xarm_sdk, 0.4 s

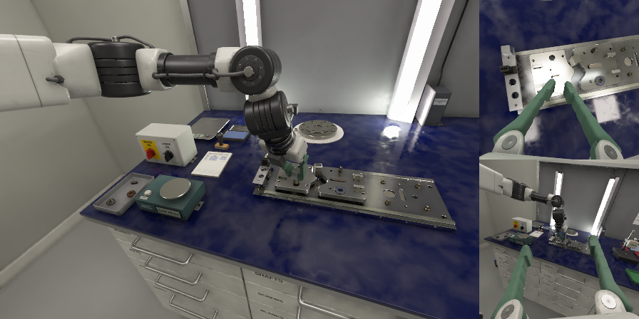R 446 -148 307, 48 87 -7, 84 -44 31, 124. L 758 287 78, 43 20 -88, 43 -90 0, 18. Camera 460 -107 463, 28 78 -56, 91 -41 -12
right.set_servo_cartesian([446.4, -148.4, 307.4, 102.7, -71.4, 139.1])
right.set_gripper_position(850)
left.set_servo_cartesian([757.8, 286.8, 78.3, 179.7, -28.6, 25.8])
left.set_gripper_position(124)

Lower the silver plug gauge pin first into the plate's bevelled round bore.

right.set_servo_cartesian([446.4, -148.3, 307.3, 102.7, -71.5, 139.2])
left.set_servo_cartesian([758.3, 286.0, 74.5, 179.9, -28.0, 25.8])
left.set_gripper_position(0)
